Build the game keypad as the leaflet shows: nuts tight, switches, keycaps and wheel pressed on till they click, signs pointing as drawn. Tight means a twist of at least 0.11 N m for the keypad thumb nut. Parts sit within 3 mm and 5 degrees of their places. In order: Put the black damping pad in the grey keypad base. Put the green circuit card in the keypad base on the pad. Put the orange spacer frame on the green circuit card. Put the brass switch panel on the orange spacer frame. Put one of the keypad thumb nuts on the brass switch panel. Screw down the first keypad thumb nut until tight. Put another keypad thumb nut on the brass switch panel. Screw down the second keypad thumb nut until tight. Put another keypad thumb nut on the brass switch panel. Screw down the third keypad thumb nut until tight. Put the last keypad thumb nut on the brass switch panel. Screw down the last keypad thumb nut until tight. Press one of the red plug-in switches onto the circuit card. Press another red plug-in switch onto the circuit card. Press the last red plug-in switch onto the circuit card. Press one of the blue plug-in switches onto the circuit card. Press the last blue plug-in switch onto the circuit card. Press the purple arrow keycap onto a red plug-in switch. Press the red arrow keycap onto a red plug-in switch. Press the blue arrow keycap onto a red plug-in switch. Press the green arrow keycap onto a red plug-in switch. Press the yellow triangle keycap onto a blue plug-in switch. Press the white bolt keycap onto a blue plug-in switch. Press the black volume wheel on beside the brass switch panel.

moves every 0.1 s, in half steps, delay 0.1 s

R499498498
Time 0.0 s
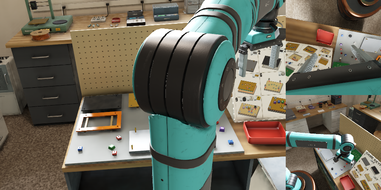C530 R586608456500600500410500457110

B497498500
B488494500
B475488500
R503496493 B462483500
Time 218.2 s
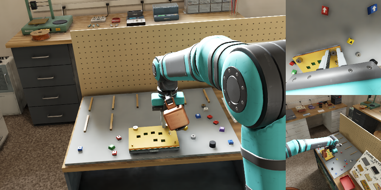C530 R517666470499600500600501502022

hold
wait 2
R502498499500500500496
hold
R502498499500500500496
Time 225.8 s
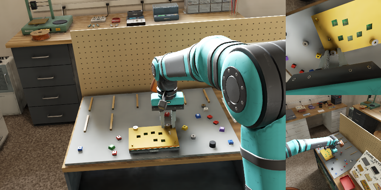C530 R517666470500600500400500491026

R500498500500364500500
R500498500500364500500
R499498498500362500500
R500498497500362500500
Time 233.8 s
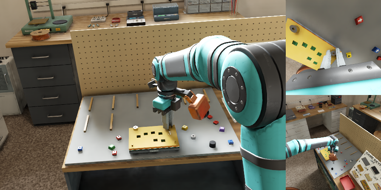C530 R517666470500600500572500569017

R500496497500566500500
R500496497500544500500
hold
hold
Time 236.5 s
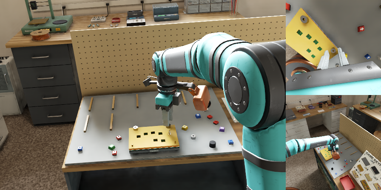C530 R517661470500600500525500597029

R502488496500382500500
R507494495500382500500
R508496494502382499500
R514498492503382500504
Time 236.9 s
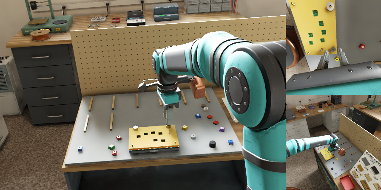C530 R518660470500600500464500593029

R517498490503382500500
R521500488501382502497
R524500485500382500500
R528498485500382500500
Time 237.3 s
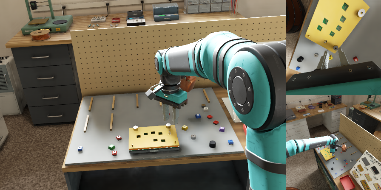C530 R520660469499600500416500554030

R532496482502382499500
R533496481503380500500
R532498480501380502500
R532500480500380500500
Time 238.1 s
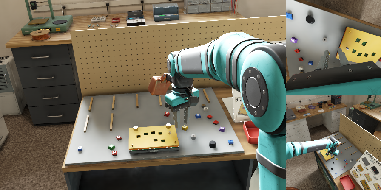C530 R530661464500600500424499435030

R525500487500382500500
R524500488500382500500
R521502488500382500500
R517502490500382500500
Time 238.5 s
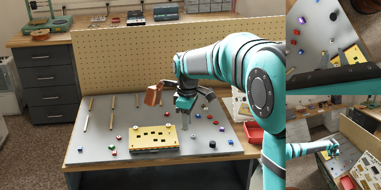C530 R533661462500600500476500403030

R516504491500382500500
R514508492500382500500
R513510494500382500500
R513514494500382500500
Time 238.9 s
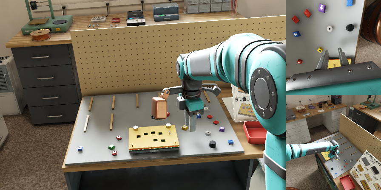C530 R536662461500600500538500408030

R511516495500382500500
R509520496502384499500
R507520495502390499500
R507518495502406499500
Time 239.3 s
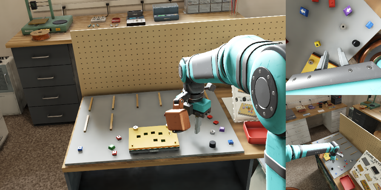C530 R537666460500600500585500447030

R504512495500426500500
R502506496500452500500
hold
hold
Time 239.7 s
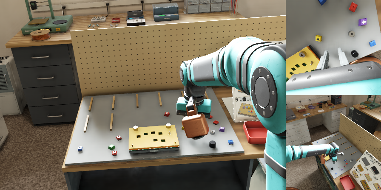C530 R538667459499600500597501476030

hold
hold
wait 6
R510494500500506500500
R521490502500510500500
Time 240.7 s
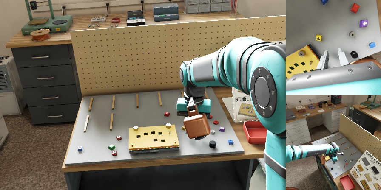C530 R538667459500600500598500478030

R536488509500518500500
R545486512500524500500
R553488516500530500500
R559492517500534500500
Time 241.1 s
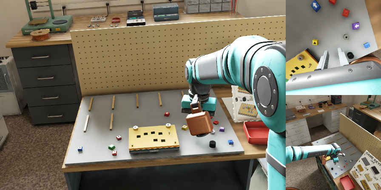C530 R543666461499600500595501470030

R562496518500534500500
R558502516500532500500
R551504513502528499500
R539506509500522497500
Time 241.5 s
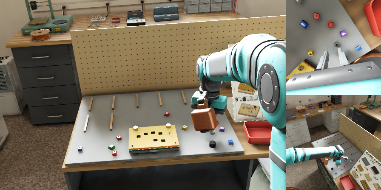C530 R553666464499600500588501452030

hold
hold
R503498500500502500500
hold
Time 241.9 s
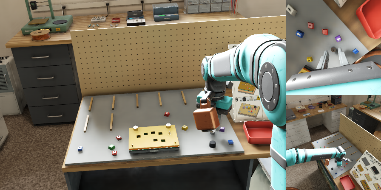C530 R556667465500600500585500447030

hold
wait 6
R498502497
R497508495500500500503
R497516495
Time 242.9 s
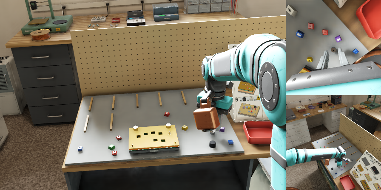C530 R556667465500600500585500447030

R498522497500500500496
R500522497
R500518497
R500512497
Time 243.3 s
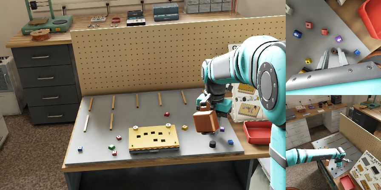C530 R556671465500600500585500447029

hold
hold
R499498498500500500503
hold
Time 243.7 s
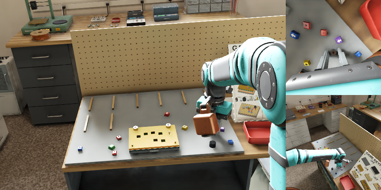C530 R556672465500600500585500447029

R499496498500500500496
hold
hold
R499496498502500499496
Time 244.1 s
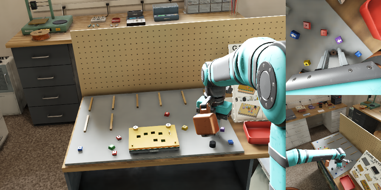C530 R556672465500600500585500447028

hold
R500498497500500500496
hold
R500498497500500500496
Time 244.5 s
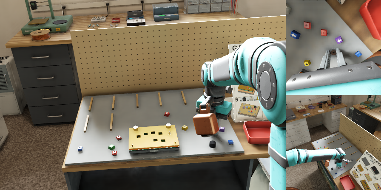C530 R556672465500600500585500447020

hold
R499498498500500500496
hold
hold
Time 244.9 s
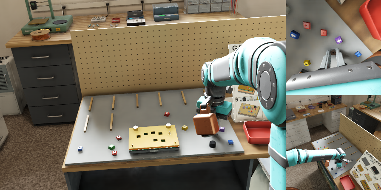C530 R556672465500600500585500447017

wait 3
R499488498502498499500
R497476500502492499500
R498460497502486499500
R499450496500482500500
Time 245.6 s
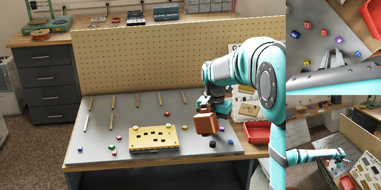C530 R556671465500600500585500447017

R499452496500478500500
R497460495500476500500
R483472490500476500500
R466482480500474500500
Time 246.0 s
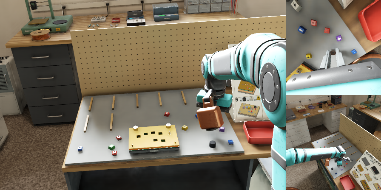C530 R556664465500600500591500458017

R446488469500474500500
R428490460500474500500
R416490454501476502500
R405490449501474502500
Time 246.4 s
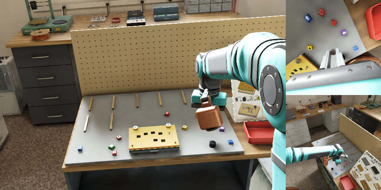C530 R548662460500600500596500471017

R405492445501474502500
R406494444500474500500
R413494449500474500500
R422496452498474501500
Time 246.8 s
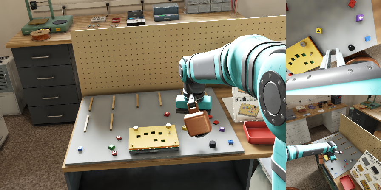C530 R534661453500600501599500484017

R433498461498476501500
R445502468498476501500
R458508476500480500500
R473510482500484500500
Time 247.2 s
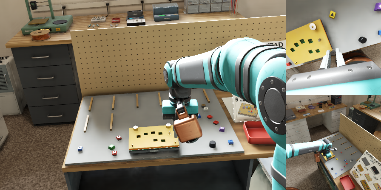C530 R523662447500600500600500497017

R485510489
R491504494
R496500498501498502500
R499498498
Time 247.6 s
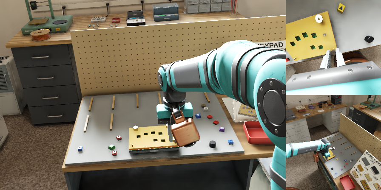C530 R521663445500600500600500503017

hold
hold
hold
hold
hold
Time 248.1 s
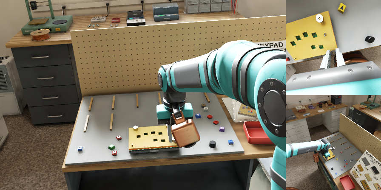C530 R521663445499600500600501503017

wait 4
R502498499
R503498500
R503500500
R503502500
hold
R502502499
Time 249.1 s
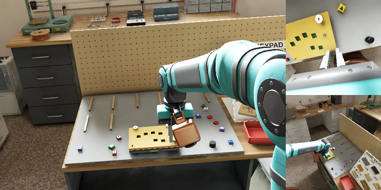C530 R521664446499600500600501503017

R500502500
R500504500
R500504500
R500504500
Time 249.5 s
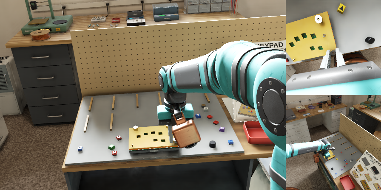C530 R521665446500600500600500503017

hold
hold
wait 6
R500500500500520500500
R500500500500544500500
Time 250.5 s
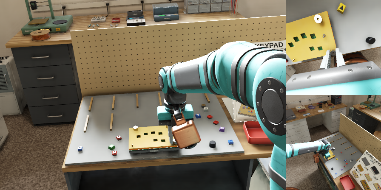C530 R521665446500600500600500503017

R499500498500578500500
R499500498500606500500
R499500498500624500500
R499500498500632500496
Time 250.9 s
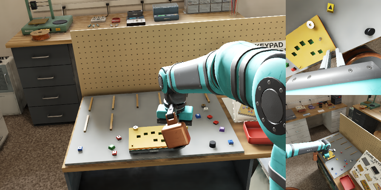C530 R521665446500600500593500464016

R497500500500636500500
R497500500501636502500
R497500502501638502500
R497500502501638502500
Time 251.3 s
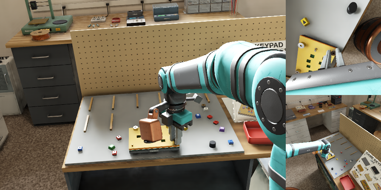C530 R521665446501600499546499411016

R497500502501638502500
R497500502501638502500
R497500502503636500500
R498500504503636500500
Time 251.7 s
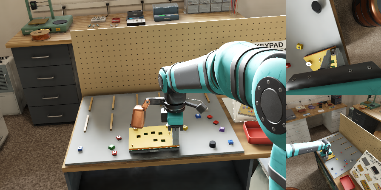C530 R521665446500600499475499403016

R498500504503636500500
R498500504503638500500
R499500506503638500500
R499500506503638500500
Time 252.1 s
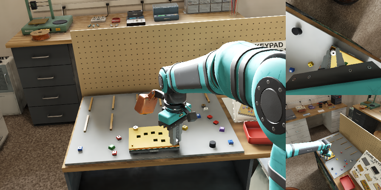C530 R521665446500600498417499444016

R501500504504638499500
R501500504503638498500
R502500503502636499500
R501500502502636499500
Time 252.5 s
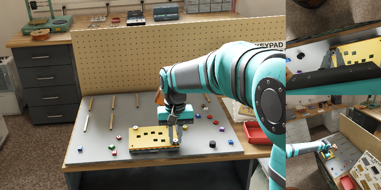C530 R522665447499600499401499514016

R501498502502636499500
R501498502502638499500
R501498502502638499500
R503498500500638497500
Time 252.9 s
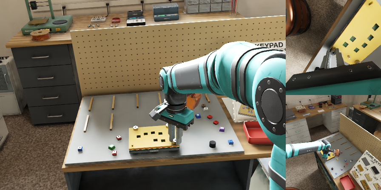C530 R522665446499600500436500577016

R503498500499638498500
R503498500499636498500
R503498500500636500500
R502498499500636500500
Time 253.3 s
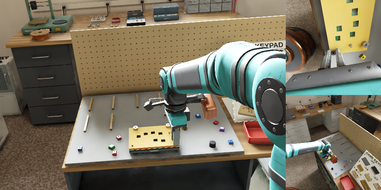C530 R522665446499600500503500600016

R502498499500638500500
R502498499499634498500
R500498500499618498500
R500498500500594500500
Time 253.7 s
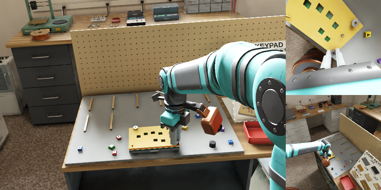C530 R522665446499600500569500573016

R501498502500560500500
R501498502500532500500
hold
hold
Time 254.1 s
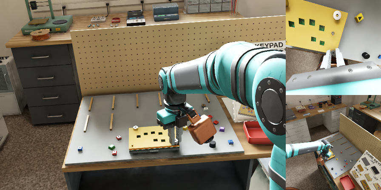C530 R521665446500600500588500547016

hold
hold
R501498502503500500515
R501498502503500500510
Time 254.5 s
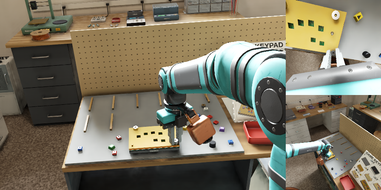C530 R521665446500600500589500545017

R502498499
hold
R500498497500496500500
R500498497500478500500
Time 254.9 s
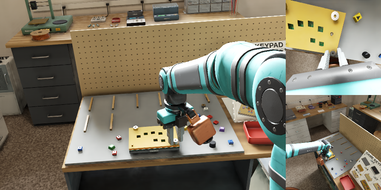C530 R522665446500600501589500545026

R499496498500456500500
R499496498500424500500
R499496498500396500500
R499498498500376500500
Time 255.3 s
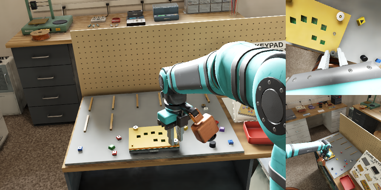C530 R522665446499600500576500565026

R499498498502366499500
R499498498502364499500
R499498498502364499500
R499498498500364500500
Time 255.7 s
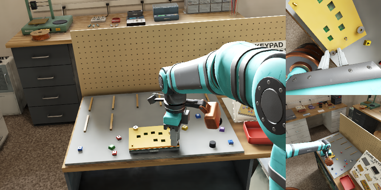C530 R522665446500600500516500599026

R500498500500362500500
R499498498501362502500
R500498497501362502500
R500498497503364500500
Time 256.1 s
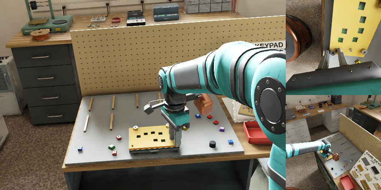C530 R522665447500600499454500589026

R500500497503364500500
R502500499503364500500
R502500499500364500500
R502500499500362500500
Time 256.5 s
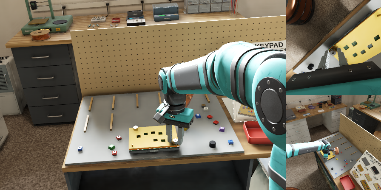C530 R521666447500600500404500526026

R499498498500362500500
R499498498501362502500
R500498497501364502500
R500498497501364502500
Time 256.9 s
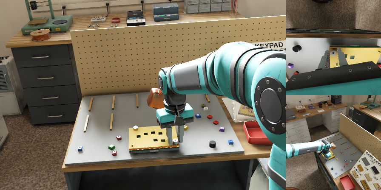C530 R521666447500600500411500455026

R502496499500364500500
R502496499500362500500
R502496499500362500500
R502498499500362500500
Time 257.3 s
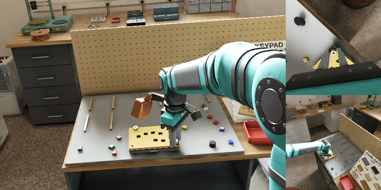C530 R521666447500600500455500411026

R500498497500364500500
R500498497500364500500
R500498497500364500500
R500498497500364500500
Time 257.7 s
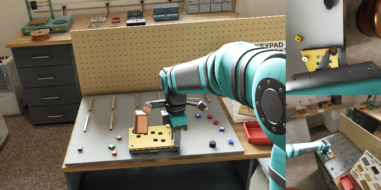C530 R521666446500600500535500406026

R500496500500362500500
R500498500500362500500
R500498500500366500496
R500498500502384499500
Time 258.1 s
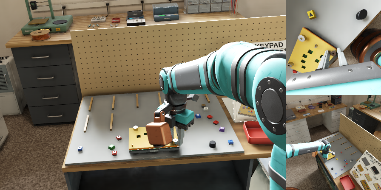C530 R521666446499600500589501454026

R500498497502408499500
R500498497502440499500
hold
hold
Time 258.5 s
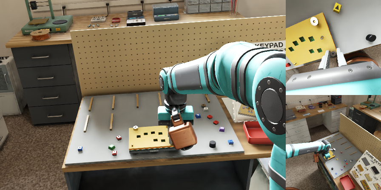C530 R521666446500600500600500500022

hold
hold
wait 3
R499498498500500500496
hold
